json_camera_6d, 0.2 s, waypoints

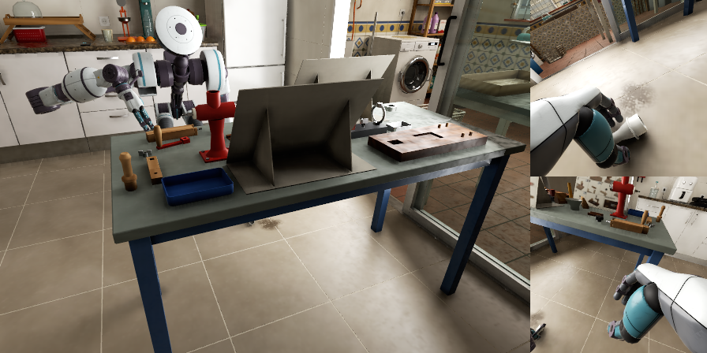R -538 -241 1507, 27 73 62, 38 51 -77, 46, tips 22 25 153, 34 91 155, 9 91 155. L -100 255 2068, 4 94 35, -93 16 -33, 52, tips 21 -22 153, 34 -94 155, 9 -94 154. Base. Camera 1230, 1 -88 -47
{"right": {"position": [-0.538, -0.241, 1.507], "rotation": [0.882, -0.450, 0.142, 0.384, 0.510, -0.770], "gripper": 0.046, "thumb": [0.022, 0.025, 0.153], "index": [0.034, 0.091, 0.155], "middle": [0.009, 0.091, 0.155]}, "left": {"position": [-0.100, 0.255, 2.068], "rotation": [0.363, 0.308, -0.879, -0.931, 0.162, -0.328], "gripper": 0.052, "thumb": [0.021, -0.022, 0.153], "index": [0.034, -0.094, 0.155], "middle": [0.009, -0.094, 0.154]}, "base": [0.000, 0.000, 0.000]}

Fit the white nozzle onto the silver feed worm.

{"right": {"position": [-0.538, -0.241, 1.506], "rotation": [0.883, -0.446, 0.146, 0.384, 0.508, -0.771], "gripper": 0.046, "thumb": [0.022, 0.025, 0.154], "index": [0.034, 0.091, 0.155], "middle": [0.009, 0.091, 0.155]}, "left": {"position": [-0.100, 0.254, 2.068], "rotation": [0.363, 0.308, -0.879, -0.931, 0.158, -0.329], "gripper": 0.042, "thumb": [0.021, -0.028, 0.153], "index": [0.034, -0.089, 0.155], "middle": [0.009, -0.090, 0.154]}, "base": [0.000, 0.000, 0.000]}
